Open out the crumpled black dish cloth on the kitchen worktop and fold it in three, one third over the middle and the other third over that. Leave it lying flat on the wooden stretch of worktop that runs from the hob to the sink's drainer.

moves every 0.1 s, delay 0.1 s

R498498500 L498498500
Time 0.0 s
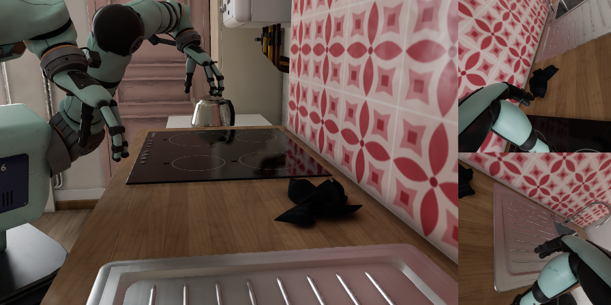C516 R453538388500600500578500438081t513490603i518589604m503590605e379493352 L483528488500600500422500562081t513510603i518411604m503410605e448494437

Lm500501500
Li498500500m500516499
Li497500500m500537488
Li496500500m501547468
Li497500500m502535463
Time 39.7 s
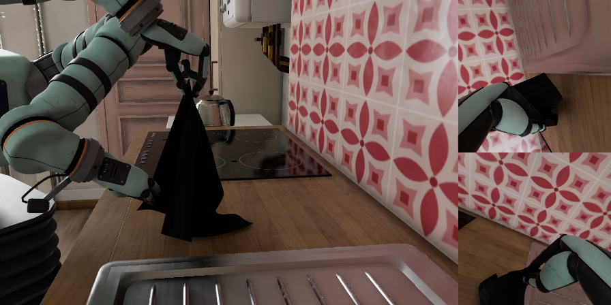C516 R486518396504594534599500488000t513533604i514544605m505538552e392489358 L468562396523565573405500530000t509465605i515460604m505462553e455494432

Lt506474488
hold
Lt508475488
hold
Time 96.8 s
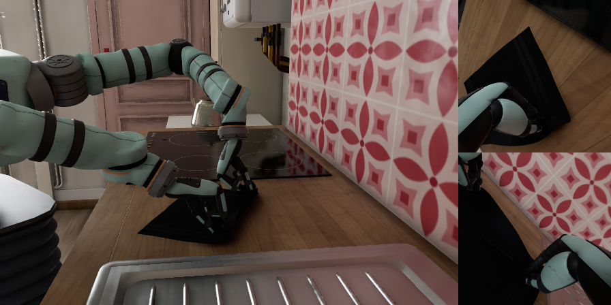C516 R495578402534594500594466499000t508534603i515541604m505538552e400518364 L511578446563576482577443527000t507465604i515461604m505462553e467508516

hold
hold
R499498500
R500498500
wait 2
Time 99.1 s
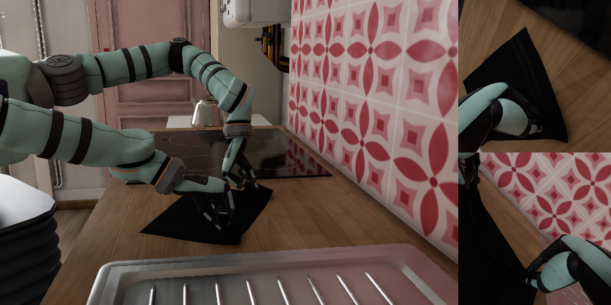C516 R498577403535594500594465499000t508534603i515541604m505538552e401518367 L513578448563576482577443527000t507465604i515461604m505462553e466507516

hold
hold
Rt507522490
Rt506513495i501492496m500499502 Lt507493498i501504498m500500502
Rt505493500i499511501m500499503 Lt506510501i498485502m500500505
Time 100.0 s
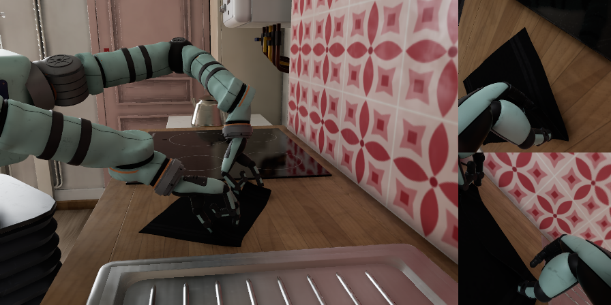C516 R498577403534594500594466499021t513516604i513562605m505537559e401518367 L513577448563576482577443527019t513484605i513441605m505464561e466507517

Rt500497500m500500503 Lt500502500i499489500m500500501
Rm500500503 Li499489500
Rt500497500 Li499488501
Li499488501
R498498500 L498500499i499488501
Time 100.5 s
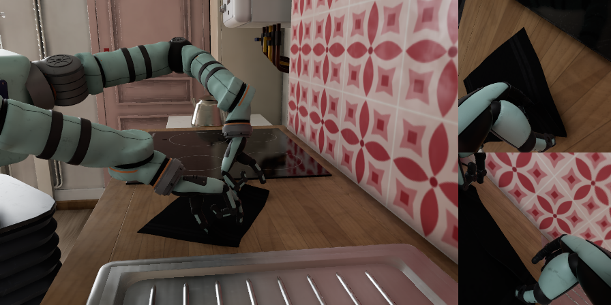C516 R498577403534594500594466499026t513513604i513567605m505537562e401518367 L513577448563576482577443527026t513489604i513437604m505464562e466507517

Rt500497500 L498500499i500487501
R498497499 L498499500
L498499500i500486500
R498497500t500499500 L498499500
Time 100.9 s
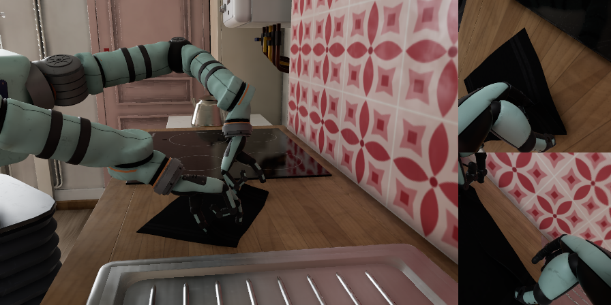C516 R498577403534594500594466499028t513511604i513567605m505537562e401518366 L513576448563576482577443527027t513489604i512435605m505464562e466506517

Rt500501500 L498499500
R498496500 L498499500
L497499500i501490500
R498497500t500501500 L497498500
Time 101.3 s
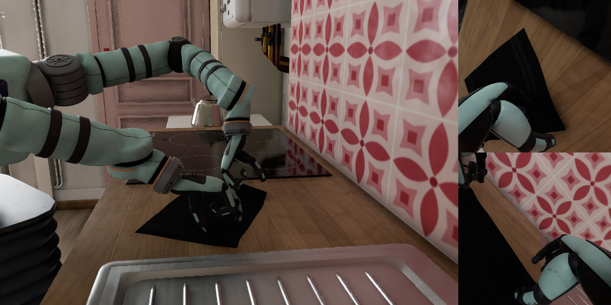C516 R498576403534594500594466499028t513511604i513567605m505537562e401517366 L513576448563576482577443527029t513489604i512431605m505464562e466506517

R498497500 Li501492500
R498496499 L498498500i501494500
L498498500i500495500
R498497500 L498498500i500497500
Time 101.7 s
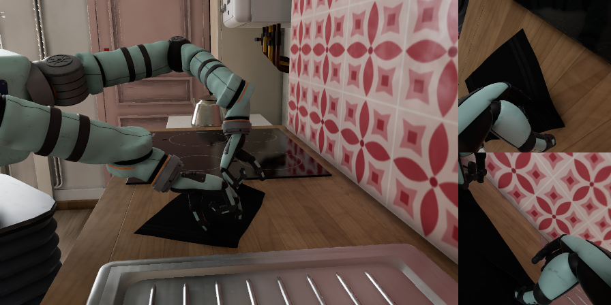C516 R498576403534594500594466499028t513511604i513567605m505537562e401517366 L513575448563576482577443527031t513489604i513428606m505464562e466506517

R496497500 L497498500i500499500
R492497501 L493497502i500501500
R487496503 L488496504
R482494504 L483494506i500504499
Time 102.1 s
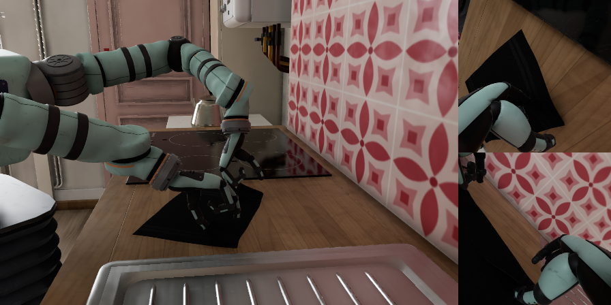C516 R496575404534594500594466499028t513512604i513567605m505537562e400515364 L511575449563576482577443527031t513489604i513427606m505464562e464505519

R479490505 L480491507i500505499
R480483505 L480484506i500504500
R482478503 L483478505
R486479502 L487480504
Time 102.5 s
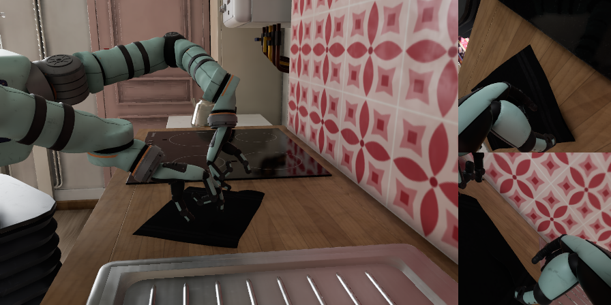C516 R488570406535594500594465499028t513512604i513567605m505537562e398508359 L503570451563576482577442527028t513489604i513432605m505464562e460502524

R490484502 L491485502i500501500
R495491501 L495491501
hold
hold
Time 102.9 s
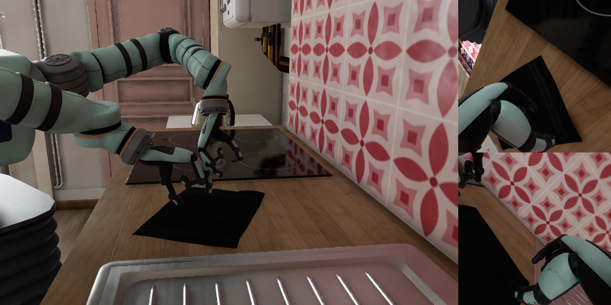C516 R485565406535594500594465499028t513512604i513567605m505537562e397504359 L500565452563576482577443527028t513489604i513433605m505464562e458500526

R498498500
Rt500497500i500503500 Lt500503500i500497500
Rt500491500i500509500 L498498500500497501500t500508500i500491500
R497498500500501501500 L497497500500493501500
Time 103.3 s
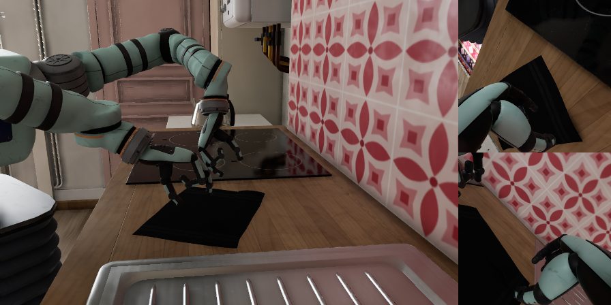C516 R485565406534594500594466499030t513510604i513569605m505537562e397504358 L500565452562576483577443527030t513490604i513432605m505464562e458500526

R496499500500502502500t500494500 L496497499500489502500
R495499500 L495497499500486504500
R495499500500502502500 L495496499500484505500
R494499500500502502500 L495496499500483504500
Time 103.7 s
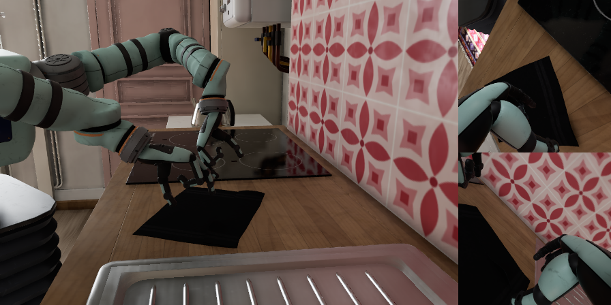C516 R484565406532595499595468497041t512503604i513576605m505537562e397503359 L499564453561579494574446541040t513496604i513425605m505464562e459500525

R494499500500502502500 L495497500499483504500
R495498500500502502500 L495497500499483505500
R495499501500502502500 L495497500499483505500
R494499501500502502500 L495497499499483504500
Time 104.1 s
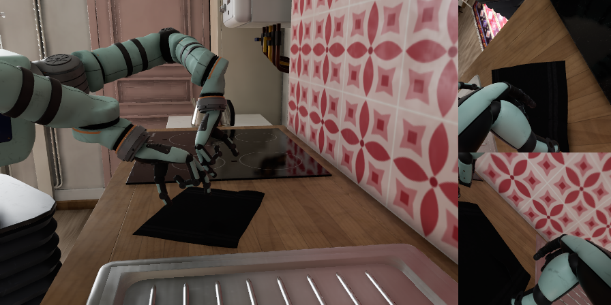C516 R482565406529596499595471494041t512503604i513576605m505537562e397502360 L497564453556583507565451558040t513496604i513424605m505464562e459500525

R494499500500502502500 L495497499498482504500
R495499500500502502500 L495497500498483504500
R495499500500502502500 L496498501498483504500
R494499500500501502500 L496498500498483504500
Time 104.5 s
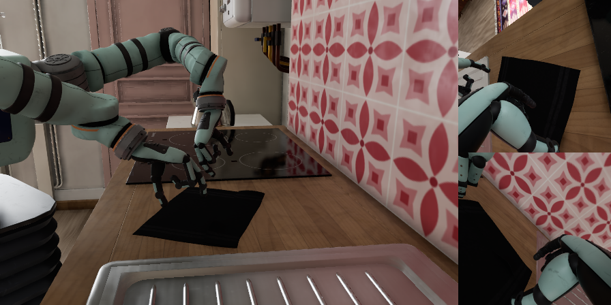C516 R480565407526597498596474491041t512503604i513576605m505537562e397500361 L495563453545587520548457576040t513496604i513424605m505464562e458500525

R494499500500502502500 L495498500497483504500
R495499500500502502500 L495498500497483503500
R495499501500502502500 L495499501497483503500
R494499501501502502500 L496499501497483503500
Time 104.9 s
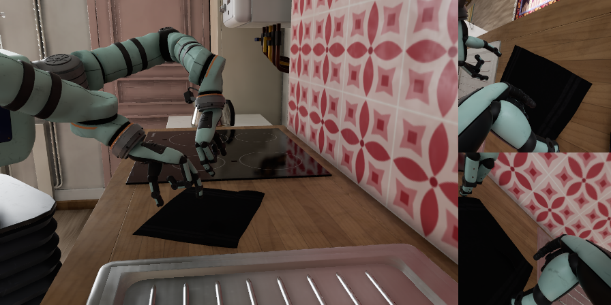C516 R478566407523597497597477488041t512503604i513576605m505537562e397499361 L494563454534590527528463588040t513496604i513424605m505464562e457500526

R494500501501502503500 L496499501496483503500
R495500500500502503500 L495499500496483503500
R495499500500502502500 L495499501496483503500
R494500500500502502500 L495499501496483502500
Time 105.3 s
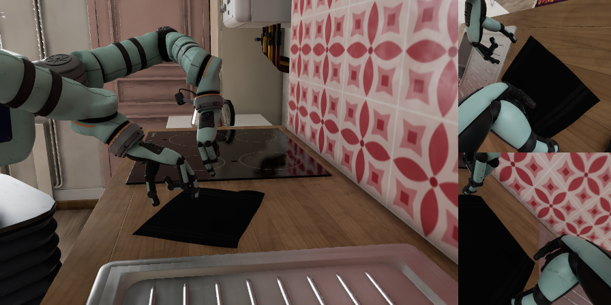C516 R476566407519598497597481485041t512503604i513576605m505537562e397498362 L492564454522593529506469595040t513496604i513424605m505464562e456499528

R494500500500502502500 L495500501496483502500
R494500500500502502500 L495500501495483502500
R495500501501502502500 L495500501495484502500
R495500501501502502500 L495501501496484502500
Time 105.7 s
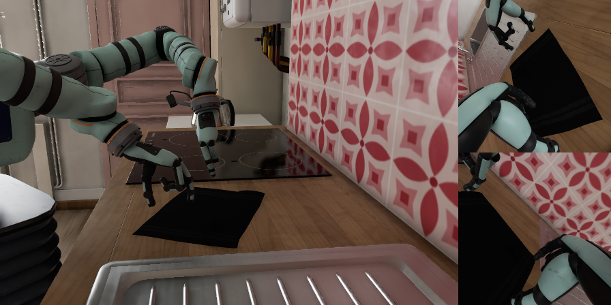C516 R474567407516599497597484482041t512503604i513576605m505537562e397498362 L490565455511596527481475595040t513496604i513424605m505464562e453498530

R495501500500502502500 L495501501496483501500
R494501500500502502500 L495501501495483500500
R494500500501502502500 L495501502495483500500
R495500500501502502500 L494502502495483500500
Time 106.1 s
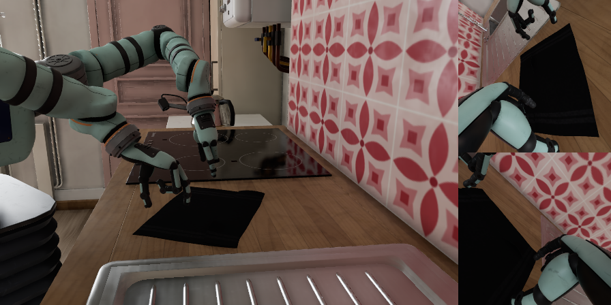C516 R472568407512599497597487479041t512503604i513576605m505537562e397497363 L488566455503597522457481589040t513496604i513424605m505464562e451498532

R495502500500502502500 L494502501495483500500
R494502500500502502500 L495502501495483500500
R494502500501502502500 L495503502495483499500
R495502500501501502500 L494503502495483499500
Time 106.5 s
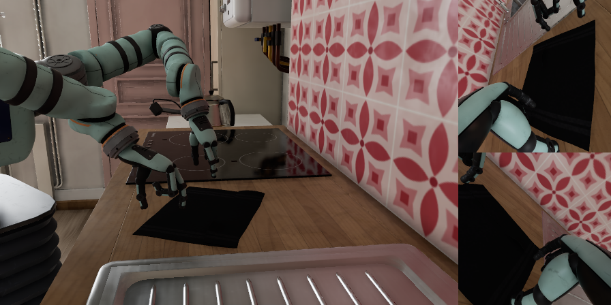C516 R470569408509600498597491476041t512503604i513576605m505537562e397498363 L486568456498599515436488576040t513496604i513424605m505464562e449497533

R494502500500501502500 L494503501495483499500
R494502501500502502500 L494504501496483498500
R495503501501503502500 L494504502496483498500
R495503500501502502500 L494505502496483498500
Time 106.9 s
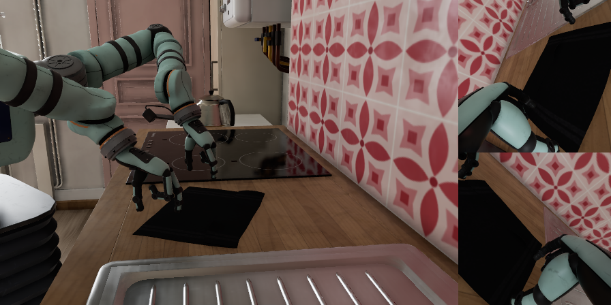C516 R469571408506600498596493474041t512503604i513576605m505537562e397498363 L485570456498600508420493559040t513496604i513424605m505464562e449497534

R494503500500502502500 L494505501496483498500
R494503500500502502500 L494505501496484497500
R496502500501501502500 L495504501497488497500
R497501500 L496501500498492498500
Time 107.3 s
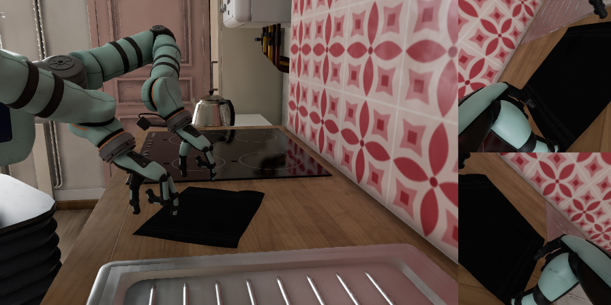C516 R467573408503600499595497470041t512503604i513576605m505537562e398499364 L483573457501600501406500535040t513496604i513424605m505464562e451499532

hold
R498499499500501500500 L498499500500499500500
Re501505499
hold
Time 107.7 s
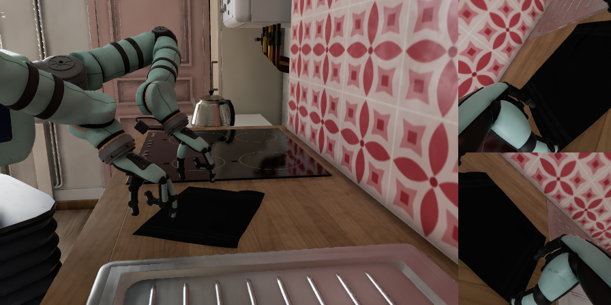C516 R466574408502600500595498469041t512503604i513576605m505537562e398499363 L482574457502600500405502530040t513496604i513424605m505464562e452499532

hold
R497506501500500499500 L498506500500500499500
R495513501499500498500 L496513501
R496514501 L496514501499500499500
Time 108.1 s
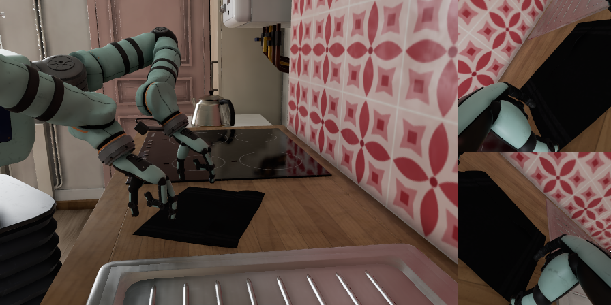C516 R466576408503600499595497469041t512503604i513576605m505537562e398501363 L482576457502600500405502530040t513496604i513424605m505464562e453500531

R498511501t500504500i500495500 L498511500t500496500i500503500e505509498
R500507500t500506500i500493500 L499506499t500494500i500505500e504509499
R500503499 L500503500i500505500
R501503498i500494500 L502503499t500495500i500505500
